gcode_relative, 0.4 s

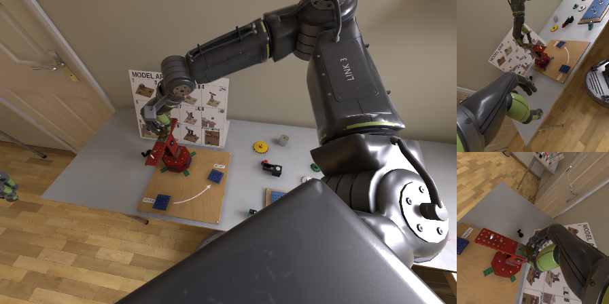R 494 -19 1012, 1 0 -100, 73 68 1, 11, tips 15 34 123, 26 64 127, 5 57 123, -10 43 56, -22 42 51. L 388 329 1083, 0 0 -100, -42 91 0, 40, tips 15 -19 125, 23 -74 125, 6 -75 126, -10 -40 66, -21 -39 60. Base. Head -30 55. Camera 86 -34 1388, 49 -29 -82, -50 -87 0

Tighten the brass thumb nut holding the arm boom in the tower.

T1 G91 G1 X0.2 Y-0.5 Z0.2 A0.1 B0.0 C-5.6 S0.0
T1 M100 (index) 0.2 -1.3 -1.3
T1 M100 (middle) 0.2 0.9 0.4
T2 G91 G1 X0.0 Y0.0 Z0.0 A0.0 B0.0 C0.0 S40.3
